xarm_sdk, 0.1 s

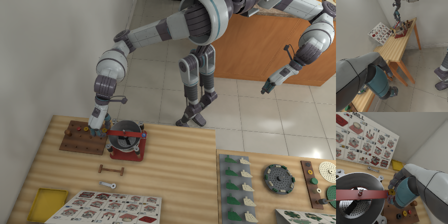R 41 -810 188, 1 1 -100, 31 -95 -1, 17, tips 21 40 152, 33 77 154, 9 76 154. L 414 24 226, -2 -2 -100, 2 100 -2, 23, tips 21 -28 153, 22 -88 154, 9 -54 93. Base. Camera 552 -855 1113, -36 34 -87, 64 77 3
right.set_servo_cartesian([41.3, -810.2, 187.8, -179.7, -0.6, 17.8])
right.set_gripper_position(118)
right.move_thumb(20.7, 39.5, 152.4)
right.move_index(33.2, 77.3, 154.2)
right.move_middle(9.2, 75.7, 153.6)
left.set_servo_cartesian([413.9, 23.6, 225.7, -179.0, -1.3, 178.8])
left.set_gripper_position(165)
left.move_thumb(21.5, -27.9, 153.0)
left.move_index(22.1, -88.5, 154.2)
left.move_middle(8.6, -54.3, 92.9)
base.move(0.0, 0.0, 0.0)

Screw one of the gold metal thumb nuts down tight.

right.set_servo_cartesian([43.1, -810.9, 187.8, -179.9, 0.0, -6.2])
right.set_gripper_position(15)
right.move_thumb(22.6, 50.6, 149.1)
right.move_index(32.6, 73.2, 152.2)
right.move_middle(9.0, 71.0, 151.9)
left.set_servo_cartesian([414.1, 23.4, 225.5, -179.0, -1.3, 178.8])
left.set_gripper_position(166)
left.move_thumb(21.3, -27.6, 153.1)
left.move_index(21.8, -88.5, 154.2)
left.move_middle(8.5, -54.2, 92.6)
